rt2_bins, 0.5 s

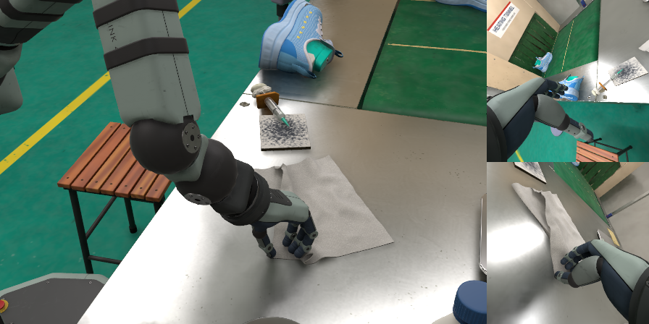R 384 -466 13, 3 0 -100, 100 7 3, 15, tips 13 26 105, 18 53 105, 3 53 105, -11 54 102. L 434 -49 235, 0 0 -100, -100 0 0, 81, tips 13 10 103, 18 -89 104, 3 -89 105, -11 -90 102. Camera 130 -946 543, 32 75 -58, 90 -43 -5

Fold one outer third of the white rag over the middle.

0 128 128 127 128 128 128 206 128 129 127 128 127 128 128 126 128 128 126 128 128 128 128 128 128 128 0 128 128 128 128 128 128 128 128 128 128 128 128
